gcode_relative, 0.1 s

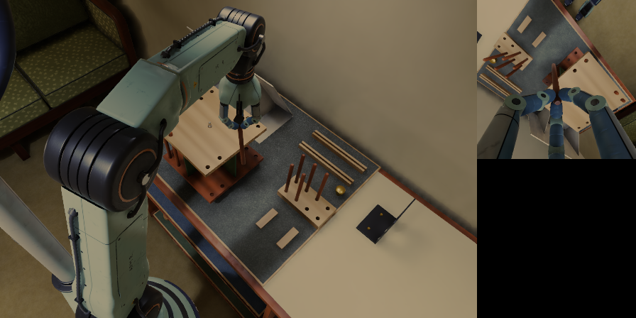R 436 140 1230, 1 -1 -100, -27 96 -1, 7, tips 0 -10 146, 10 6 148, -10 6 147. Base. Camera 62 -248 1876, 38 40 -83, 73 -69 0

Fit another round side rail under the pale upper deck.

G91 G1 X-7.4 Y13.8 Z4.7 A0.0 B0.0 C0.0 S0.0
